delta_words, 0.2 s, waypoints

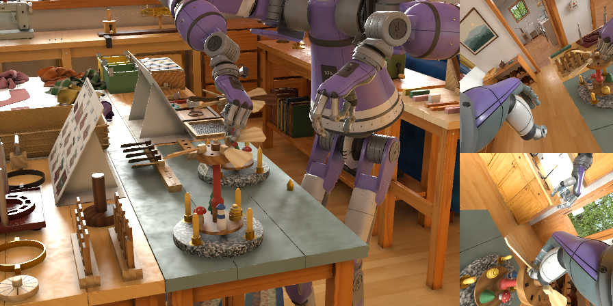R -6 449 1445, -28 93 -24, 57 -4 -82, 0, tips 17 36 124, 16 57 126, 7 45 62, -10 43 56. L 204 374 1244, -2 100 0, 88 2 47, 44, tips 15 -17 124, 23 -76 125, 7 -76 125, -10 -40 66. Base. Camera 701, -1 32 95, 100 2 0

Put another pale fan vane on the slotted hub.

R down 6t502525489i506473486m500500501r500500500 L right 0t500500500r500500500
